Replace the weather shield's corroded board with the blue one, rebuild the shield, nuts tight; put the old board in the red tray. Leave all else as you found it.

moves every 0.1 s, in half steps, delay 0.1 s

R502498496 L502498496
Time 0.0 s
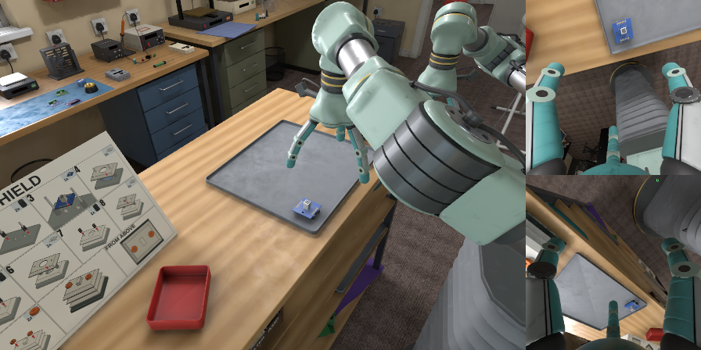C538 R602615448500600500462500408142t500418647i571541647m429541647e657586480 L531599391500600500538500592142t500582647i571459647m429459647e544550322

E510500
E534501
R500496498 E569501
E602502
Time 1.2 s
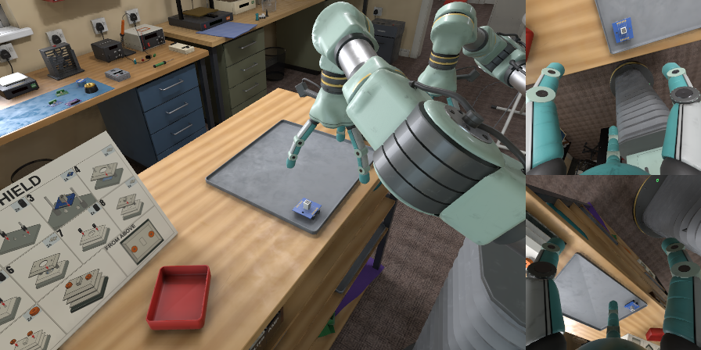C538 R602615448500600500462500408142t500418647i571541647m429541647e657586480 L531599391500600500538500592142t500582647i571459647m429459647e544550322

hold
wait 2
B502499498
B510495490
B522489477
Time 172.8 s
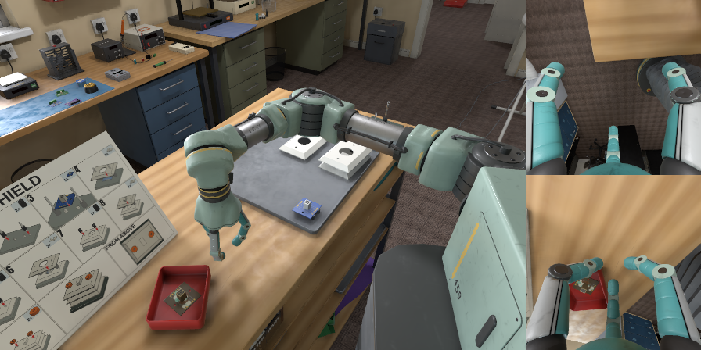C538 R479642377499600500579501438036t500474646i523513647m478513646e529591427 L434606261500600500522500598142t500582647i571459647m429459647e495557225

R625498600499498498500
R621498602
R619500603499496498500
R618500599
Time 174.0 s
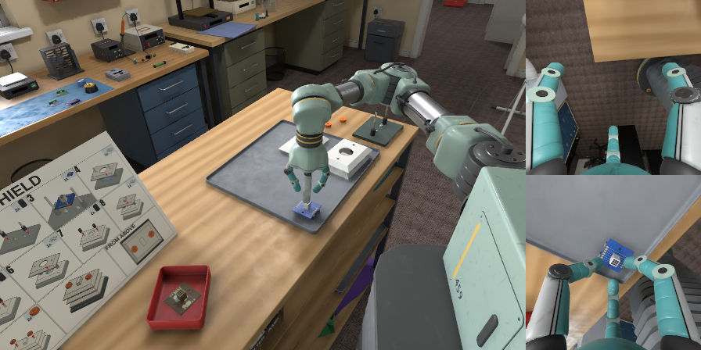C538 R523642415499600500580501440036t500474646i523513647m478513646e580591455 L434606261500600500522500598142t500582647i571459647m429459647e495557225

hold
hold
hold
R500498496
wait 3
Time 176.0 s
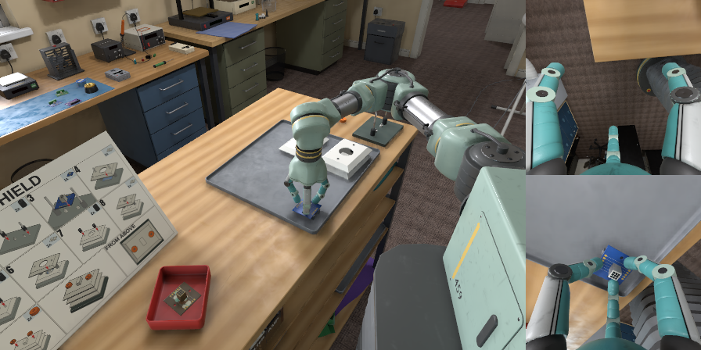C538 R522652414500600500581500441036t500474646i523513647m478513646e581595455 L434606261500600500522500598142t500582647i571459647m429459647e495557225

hold
Rt500503500i496498500m503498500
Rt500504500i495497500m504498500
Rt500504500m504498500
Rt500504500i495497499m504498500
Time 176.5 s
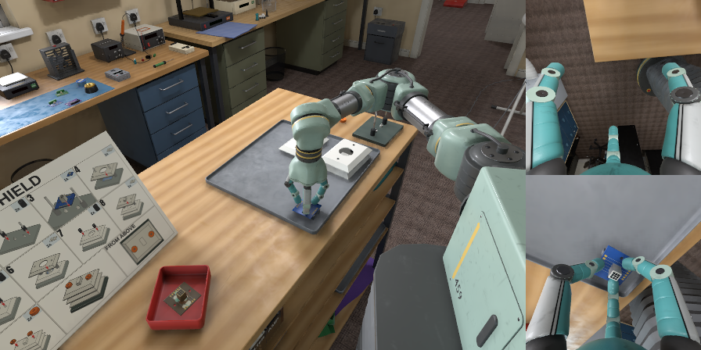C538 R522652414500600500581500441029t500477646i520511647m480511646e581595455 L434606261500600500522500598142t500582647i571459647m429459647e495557225

Rt500504500i495497499m504498500
Rt500504500i495498500m504498500
Rt500504500i496498500m504498500
Rt500504500i496498500m504498500
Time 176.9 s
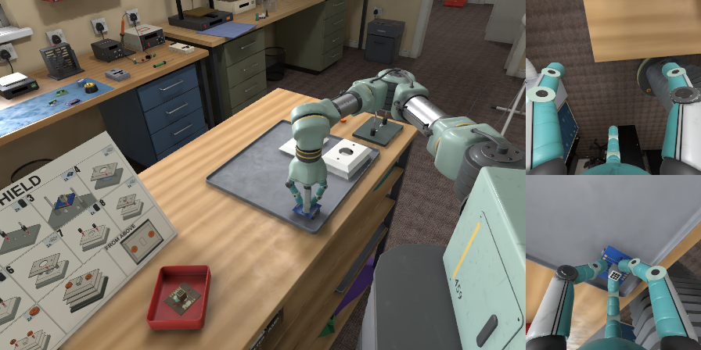C538 R522652414500600500581500441019t500482646i515508647m484509647e581595455 L434606261500600500522500598142t500582647i571459647m429459647e495557225

Rt500504500i499500500m500499500
Rt500504501i500501500m500500499
Rt500504500m500501499
Rt500505500
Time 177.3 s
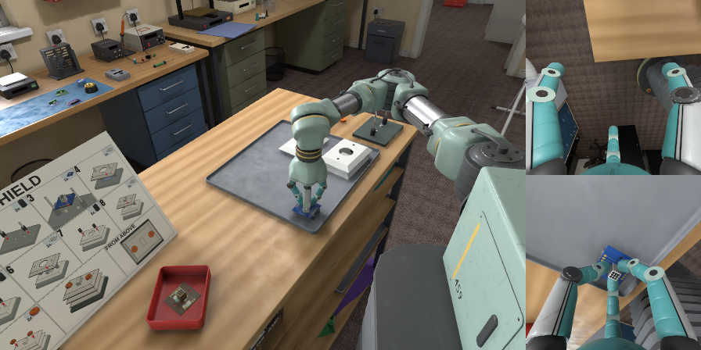C538 R522652414500600500581500441015t500487647i514508647m484509646e581595455 L434606261500600500522500598142t500582647i571459647m429459647e495557225

Rt500506500
Ri500499500
Rt500505499
Rt500502498i496497498m503498499
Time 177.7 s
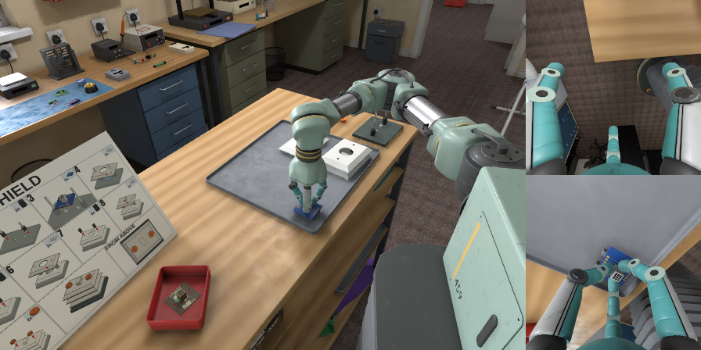C538 R522652414500600500581500441012t500493647i515508647m485509646e581595455 L434606261500600500522500598142t500582647i571459647m429459647e495557225

R501494497t500504497i491495496m507496497
R498472501t500506496i488493494m511493495
R493446508500496500500i489495494m510494495
R478428535500488500500i490496495
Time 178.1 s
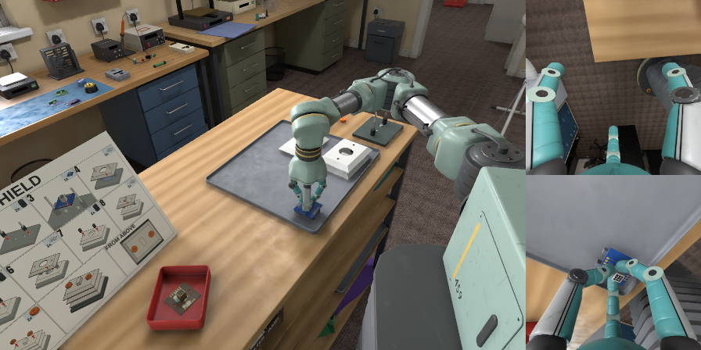C538 R522649415500600500581500441007t500494645i513506646m486507646e580594455 L434606261500600500522500598142t500582647i571459647m429459647e495557225

R462422563500478500500t500506497m509496495
R448422584500474500500
R443424591500470500500
R448430587500472500500
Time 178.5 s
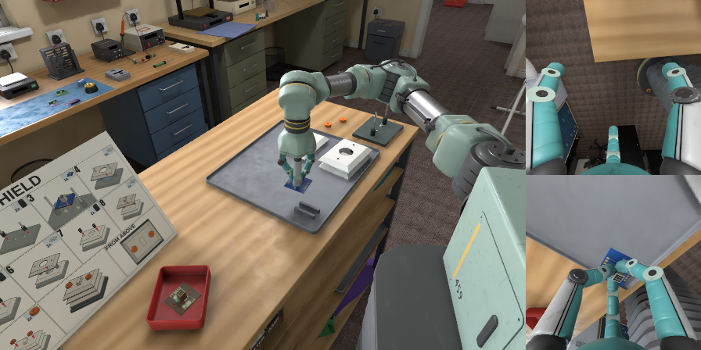C538 R515637426500600499587500452007t500495645i512506646m486507646e579590454 L434606261500600500522500598142t500582647i571459647m429459647e495557225

R455440576502474499500
R469454554502482499500
R481468536503488501500
R491482517501494502500
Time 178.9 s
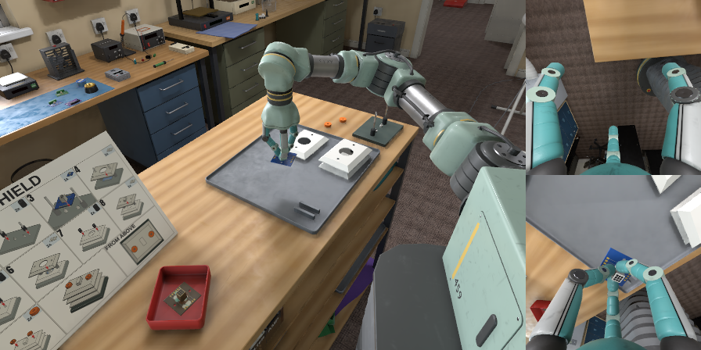C538 R507627439500600499594499465007t500495645i512506646m486507645e574583453 L434606261500600500522500598142t500582647i571459647m429459647e495557225

hold
hold
hold
hold
B498494494
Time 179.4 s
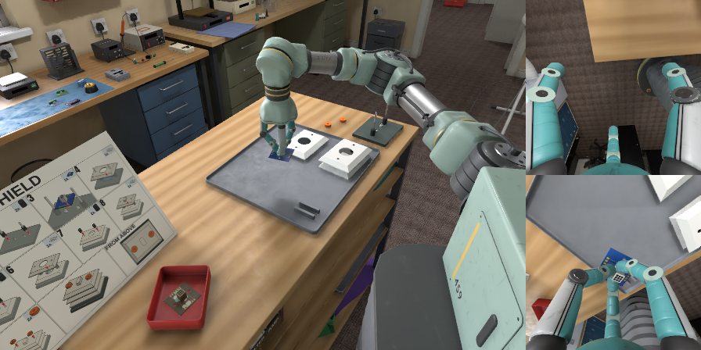C538 R506626440500600500594500466007t500495645i512506646m486507645e574583453 L434606261500600500522500598142t500582647i571459647m429459647e495557225

B495482485
B490469474
B487458465
B483449456
